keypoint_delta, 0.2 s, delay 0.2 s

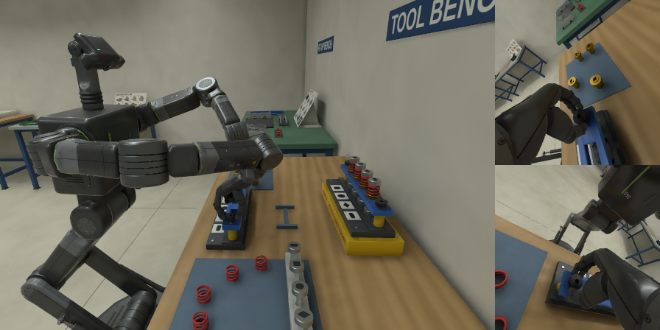R -65 414 694, 0 100 0, -96 0 29, 24, tips 14 27 124, 24 65 125, 6 66 124, -9 40 58, -21 40 53. L -42 414 1018, 0 100 0, 9 0 -100, 24, tips 15 -27 124, 23 -66 125, 6 -65 124, -10 -40 58, -21 -41 53. Base. Camera 1359, -1 35 94, 100 4 0

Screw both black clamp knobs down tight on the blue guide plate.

R498500501475500489526501510t504524492i499491497m500491497r499502498l500501498 L500499500483501519520501482t503475492i498512496m500511496r500499498l500500499 B500500500
